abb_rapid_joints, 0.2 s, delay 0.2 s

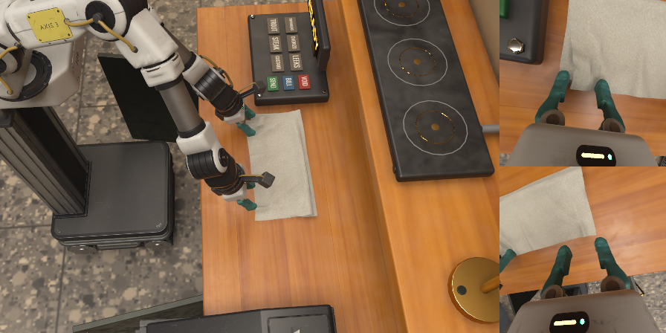R joints 6 60 -30 94 86 33 87, 516 -396 1001, 41 0 -91, 0 -100 0, 35. L joints -53 84 -21 58 -2 19 52, 532 -157 917, 48 -3 -88, -6 -100 1, 39. Torso joints 850. Camera 492 -832 2013, 3 45 -89, 100 -7 0
T_ROB_R: MoveAbsJ [6.1,60.3,-30.1,93.8,85.5,32.6,86.6], vmax, fine, tool0;
T_ROB_R: g_MoveTo 35.4;
T_ROB_L: MoveAbsJ [-52.5,84.0,-21.1,57.9,-1.6,19.2,52.1], vmax, fine, tool0;
T_ROB_L: g_MoveTo 39.0;
Set_torso [849.9];

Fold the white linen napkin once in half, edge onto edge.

T_ROB_R: MoveAbsJ [6.0,60.2,-30.2,93.7,85.4,32.7,86.8], vmax, fine, tool0;
T_ROB_L: MoveAbsJ [-52.2,84.3,-21.1,58.1,-1.6,19.1,52.0], vmax, fine, tool0;
T_ROB_L: g_MoveTo 38.7;
